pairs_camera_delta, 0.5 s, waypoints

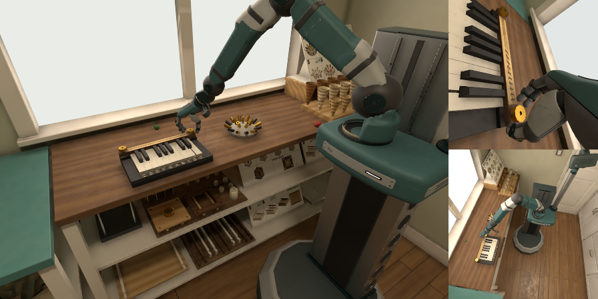R -139 -80 1067, 5 71 70, -97 -13 20, 42, tips 15 18 124, 24 75 125, 6 76 126. Base. Camera 574, 0 -84 -54

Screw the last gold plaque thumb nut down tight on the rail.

position x=+0 y=+0 z=+0 rotation rx=+4.3 ry=-3.9 rz=-3.6 grip=-30 thumb thumb_x=+0 thumb_y=+8 thumb_z=+0 index index_x=-1 index_y=-8 index_z=+0 middle middle_x=+0 middle_y=-9 middle_z=-1
